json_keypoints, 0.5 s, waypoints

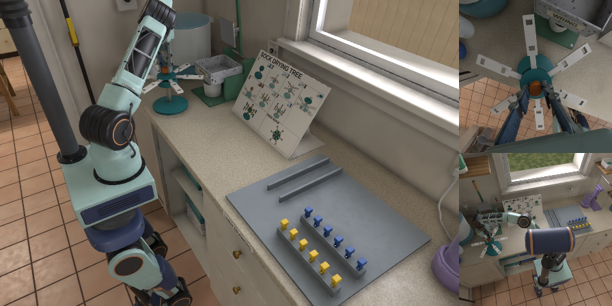R 387 509 201, 0 0 -100, 61 -79 0, 31. Base. Camera -54 -780 793, 40 67 -63, 86 -51 0
{"arm": {"points": [387.2, 509.4, 320.6, 371.9, 529.4, 200.6, 402.9, 489.2, 200.7]}, "base": [0.0, 0.0, 0.000]}

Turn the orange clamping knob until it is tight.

{"arm": {"points": [387.3, 509.2, 318.6, 388.9, 533.7, 198.6, 386.0, 484.8, 198.6]}, "base": [0.0, -0.1, 0.000]}
